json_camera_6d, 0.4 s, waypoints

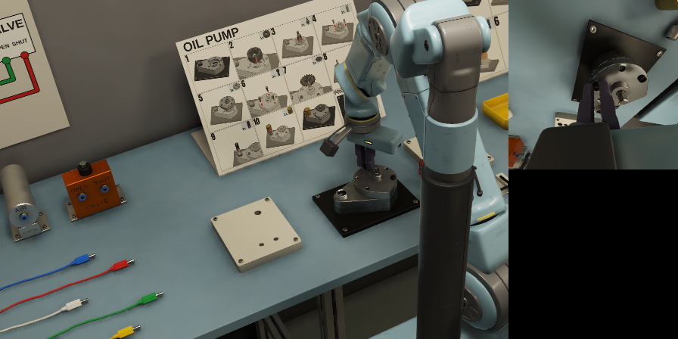R 219 -17 1439, 12 78 62, 79 30 -53, 9. Camera 972, -12 -78 -61
{"arm": {"position": [0.219, -0.017, 1.439], "rotation": [0.596, -0.555, 0.580, 0.793, 0.295, -0.533], "gripper": 0.009}}

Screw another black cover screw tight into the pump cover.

{"arm": {"position": [0.222, -0.018, 1.441], "rotation": [0.991, -0.127, -0.044, 0.044, 0.612, -0.790], "gripper": 0.000}}
